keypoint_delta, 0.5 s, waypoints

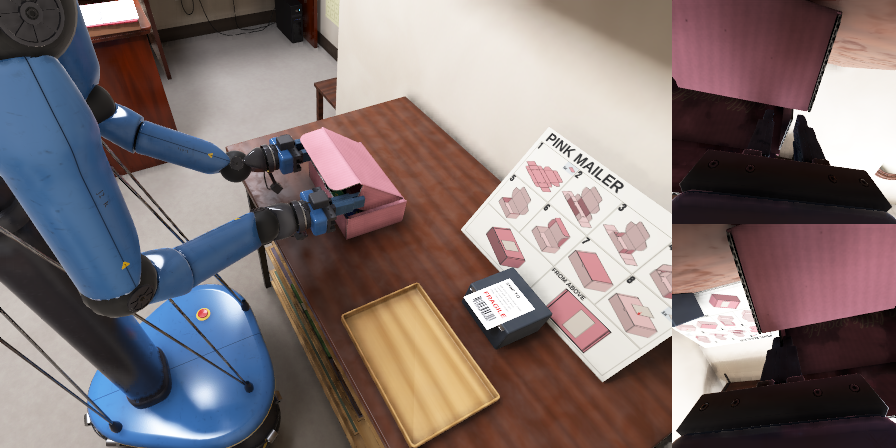R 69 650 630, 92 3 39, -39 -3 92, 2. L -19 652 824, 90 3 43, -43 3 90, 30. Base. Camera 764, 2 76 65, 100 -3 0

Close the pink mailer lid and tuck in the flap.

R500501500499502504502502496 L445463494496539499496540499 B500500500
